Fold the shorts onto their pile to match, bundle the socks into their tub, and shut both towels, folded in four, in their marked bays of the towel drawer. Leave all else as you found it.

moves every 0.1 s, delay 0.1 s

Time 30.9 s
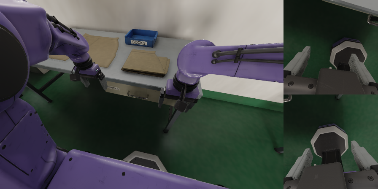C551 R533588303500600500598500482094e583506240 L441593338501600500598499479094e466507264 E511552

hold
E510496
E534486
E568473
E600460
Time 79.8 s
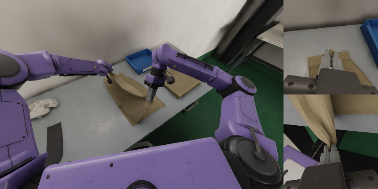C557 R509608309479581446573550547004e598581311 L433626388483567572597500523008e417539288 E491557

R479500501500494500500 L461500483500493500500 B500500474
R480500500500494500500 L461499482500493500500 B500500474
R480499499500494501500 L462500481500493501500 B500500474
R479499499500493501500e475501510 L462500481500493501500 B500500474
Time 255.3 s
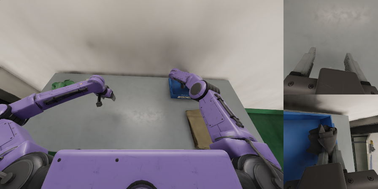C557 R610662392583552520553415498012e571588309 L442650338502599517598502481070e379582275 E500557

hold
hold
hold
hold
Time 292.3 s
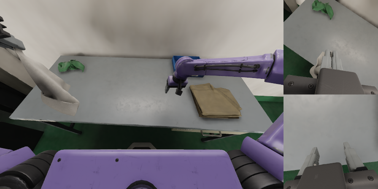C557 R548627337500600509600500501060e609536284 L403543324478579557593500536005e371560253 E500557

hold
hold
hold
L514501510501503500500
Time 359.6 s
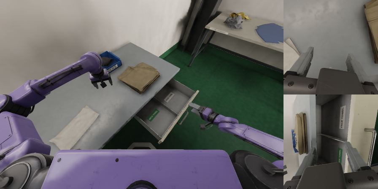C557 R586651328457554572561576479068e636571226 L440625349492598516594502533080e384578282 E500557

R467477536500501486504
R465478540500502484500
R464477543500502483504
R463477541500501482500
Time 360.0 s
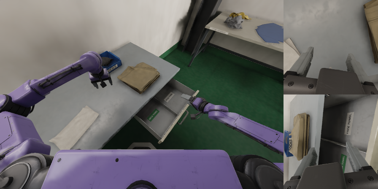C557 R574643340467561572573565478076e637576239 L439624349492598516594502533080e384578283 E500557

R464478536498499483500
R464481529494495485500
R463483523490492486504
R463484519487489487500
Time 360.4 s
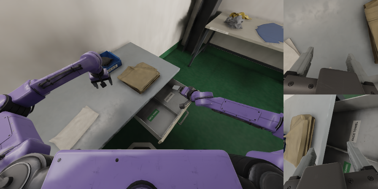C557 R562637352478569569584550477080e634572261 L440625349492598516594502533080e384578282 E500557

R462485516486488487500
R461485513486488488500
R460485509486489488504
R459486506486489488500
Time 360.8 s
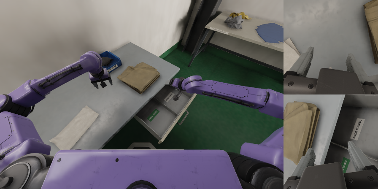C557 R550632357481581555593533483084e624563279 L440625349492598516594502533080e384577282 E500557

R458487504485489488500
R459490501485488488500
R459492499485488488504
R459493496486488488500
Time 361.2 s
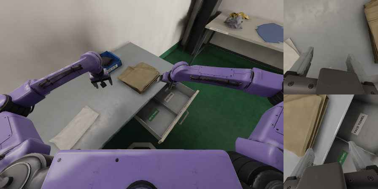C557 R536629358487591538598517491088e610555293 L440625349492598516594502533080e384578282 E500557

R463494494488490489500e457488527
R475496495492493493500
hold
hold
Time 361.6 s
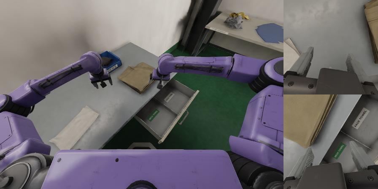C557 R525628356495597526600505500088e599552299 L440625349492598516594502533080e384578282 E500557

hold
hold
hold
B500500504
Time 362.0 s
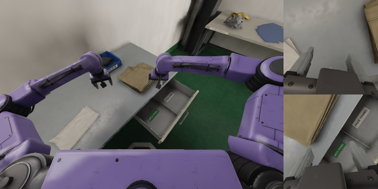C557 R525628356495597525600505501088e598552300 L439625349492598516594502533080e384578282 E500557

B500500511
B500500521
B500500531
R498499499 L498500499 B500500541
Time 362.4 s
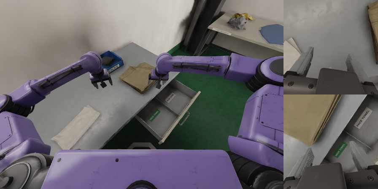C557 R525628356494597525600506501088e597552301 L439625349492598516594502533080e383578281 E500557

B500500549
B500500557
R499500500 B500500564
B500500570
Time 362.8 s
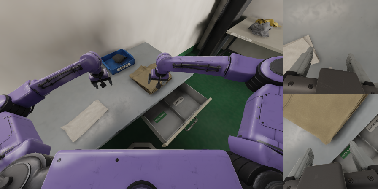C557 R524628356495597525600505501088e596552302 L439625348492598516594502533080e382578279 E500557

L499500500 B500500574
R499500500 B500500578
L499500499 B500500581
B500500584
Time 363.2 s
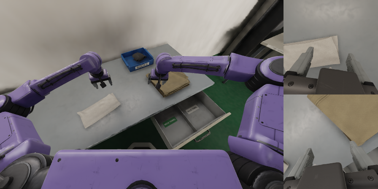C557 R524628356495597525600505501088e596552302 L439625349492598516594502533080e382578278 E500557

B500500584
B500500584
B500500582
B500500579
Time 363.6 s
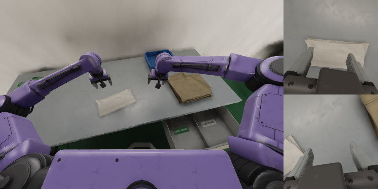C557 R524628356495597525600505501088e596552302 L439625348493598516594502533080e382578278 E500557

B500500574
B500500569
B500500563
B500500556
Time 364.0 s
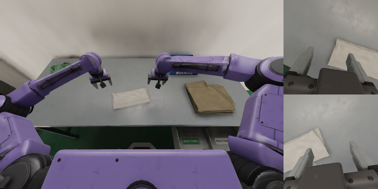C557 R524628356495597525600505501088e596552302 L439625348493598516594502533080e382578279 E500557

B500500548
L501499500 B500500540
B500500531
R502500499 L502500501 B500500521
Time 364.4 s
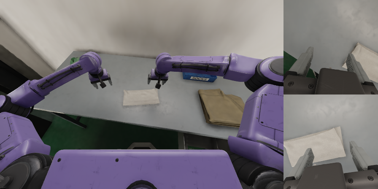C557 R524628356495597525600505501088e597552301 L439625348493598516594502533080e383578281 E500557

B500500511
R503500500 L502500501
R502500500
hold
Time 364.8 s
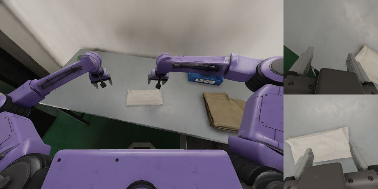C557 R525628356495597525600505501088e598552299 L439625349493598516594502533080e384578282 E500557

hold
hold
R485513495496500499500
R470526490493499498500
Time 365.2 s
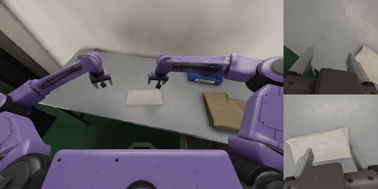C557 R525628356495597525600505501088e598552300 L440625349492598516594502533080e384578282 E500557

R459536488489499498500e458515523
R458537489489499498503e457520522
R464537490488499498500e461523518
R471537490489499498496e463524515
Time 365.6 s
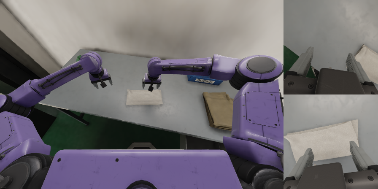C557 R513639352497599513600503501091e584558307 L440625349492598516594502533080e384578282 E500557

R480536492489499498500e470525511
R485534493491499498500e476525508
R491534496494499499500
R494533498
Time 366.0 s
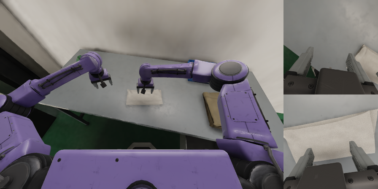C557 R505651350500600501600500502087e575566310 L439625349492598516594502533080e384578282 E500557

R497530500
R499525501
R499519501
R500514501500500500500
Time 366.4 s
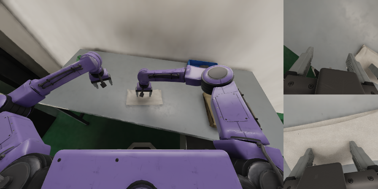C557 R504661349500600500600500502087e572571311 L439625349492598516594502533080e384578282 E500557

hold
hold
hold
hold
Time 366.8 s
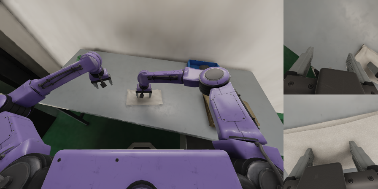C557 R504663350500600500600500502087e571571311 L439625349492598516594502533080e384578282 E500557

R500503500500500500490
R500503500500500500490
R500503500500500500490
R500503500500500500490
R500503500500500500490
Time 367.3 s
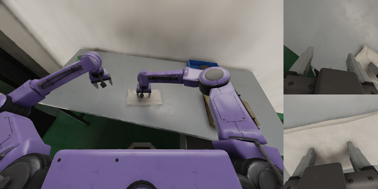C557 R504662350500600500600500502067e571571311 L439625349492598516594502533080e384578283 E500557

R500503500500500500490
hold
hold
R501503499499500500490
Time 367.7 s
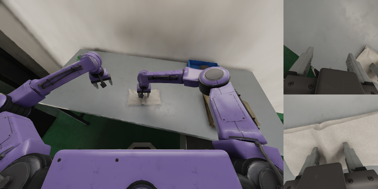C557 R504662350500600500600500502058e571571311 L439625349492598516594502533080e384578283 E500557

R501503499499500500490
R501503499499500500490
R501503499500500500490
R501504500500500500490
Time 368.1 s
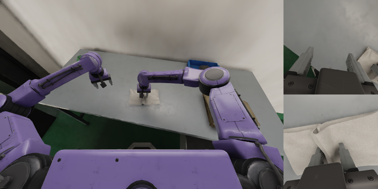C557 R504662350500600500600500502039e571571311 L440625349492598516594502533080e384578282 E500557

hold
R501503500500500500497
hold
R500503500500500500490
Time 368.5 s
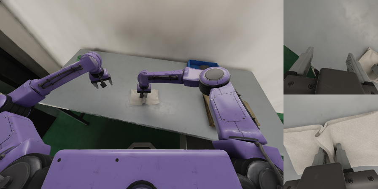C557 R504662350500600500600500502027e571571311 L439625349492598516594502533080e384578283 E500557

R500503500499500499490
R500503500499500499491
R501504500500500500491
R501504500500500500494
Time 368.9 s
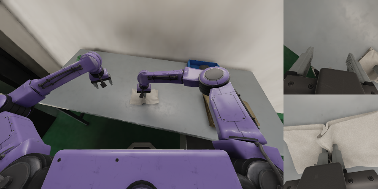C557 R504662350500600500600500502012e571571311 L439625349492598516594502533080e384578283 E500557

R501503500500500500494
R501504500500500500495
R501504500500500500495
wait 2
R501495500e502499500
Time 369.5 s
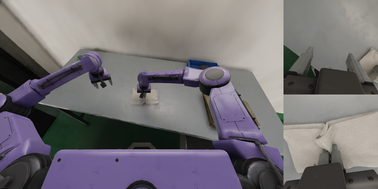C557 R504662350499600500600501502009e571571311 L439625349492598516594502533080e384578283 E500557

R501487500e505494499
R502478500e507491499
R503472500
R504469501
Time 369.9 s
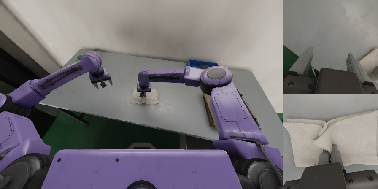C557 R504658350500600500600500502008e573569310 L439625349492598516594502533080e384578282 E500557

R504468500
R506467501500500499500
R508466501501500499500e510481496
R511464502502500499500e514480494
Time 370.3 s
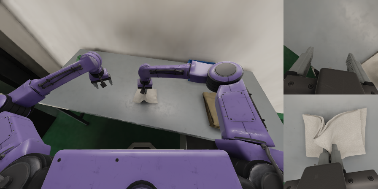C557 R506648350500600500600500502008e576562310 L439625349492598516594502533080e384578282 E500557

R514463502503500500500e517480493
R518461501503499499500e519478491
R521459500503500499500e521477489
R524457499502500499500e523477487
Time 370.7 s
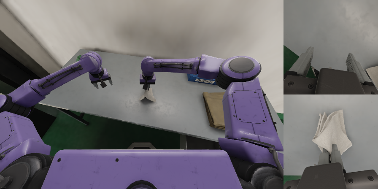C557 R511635351500600504600500502008e582555307 L439625349492598516594502533080e384578282 E500557

R526455499502500499500e524477485
R530453500502500499500e526478483
R530455500503500499500
R522468500
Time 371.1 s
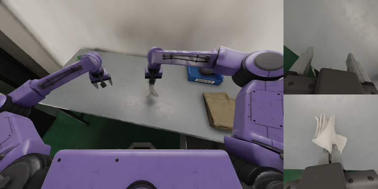C557 R520620351501600507600499502008e591547301 L439625349493598516594502533080e384578282 E500557

R512483500
hold
R501498501
hold
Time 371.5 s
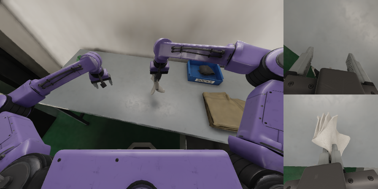C557 R524614351501600508600498502008e593545300 L439625349492598516594502533080e384578282 E500557

hold
hold
hold
hold
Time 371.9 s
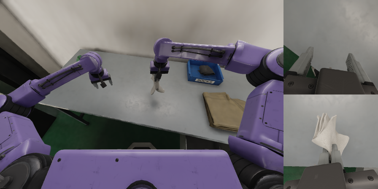C557 R524614351501600508600498502008e593545300 L439625349492598516594502533080e384578282 E500557

hold
hold
hold
hold
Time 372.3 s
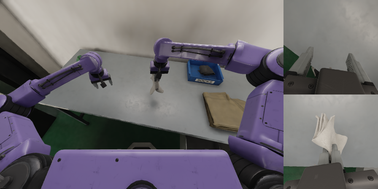C557 R524614351501600508600498502008e594545299 L439625349492598516594502533080e384578282 E500557

hold
hold
hold
hold
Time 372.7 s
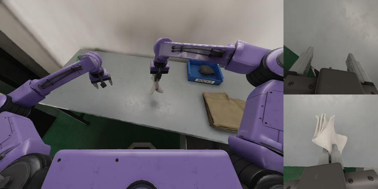C557 R524614351501600508600498502008e594545299 L439625349492598516594502533080e384578282 E500557

hold
hold
hold
hold
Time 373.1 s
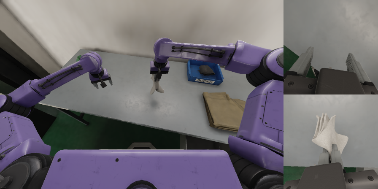C557 R524614351501600508600498502008e593545299 L439625349492598516594502533080e384578282 E500557

R509500502502495495500
R517499504503490491500
R524498505504487487500
R526498505505485485500e503497497
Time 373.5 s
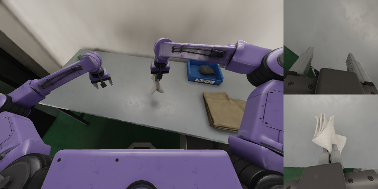C557 R527614352506599511599493508008e594544299 L439625349492598516594502533080e384578282 E500557

R526498504505485484500e504498497
R526497505505485484500
R526496505505485485500
R525496505505485485500
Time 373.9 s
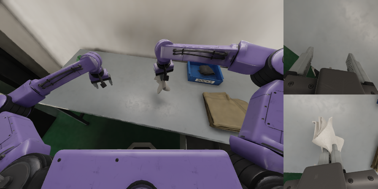C557 R536614353520596518594476524008e596544298 L439625349492598516594502533080e384578282 E500557

R525496505505485485500
R525497505505485484500
R526496505505485484500e509500495
R526496505505485484500e511502494
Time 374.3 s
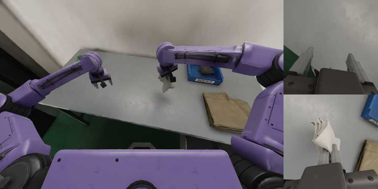C557 R544613355532590528583459537008e598543296 L439625349492598516594502533080e384578282 E500557

R525496505505485485500
R525496505505485485500
R525495505505486485500
R525495505505486485500
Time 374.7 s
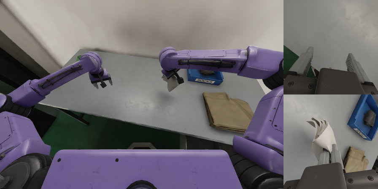C557 R553611356541582540568444547008e602543293 L439625349492598516594502533080e384578282 E500557

R525494505505485485500
R523495505504486485500e517507491
R517497503503490489500e512506494
hold
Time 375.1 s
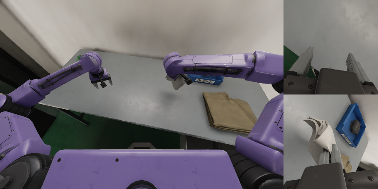C557 R561610358546573551550432553008e607545291 L439625349493598516594502533080e384578282 E500557

hold
R500499500
hold
hold
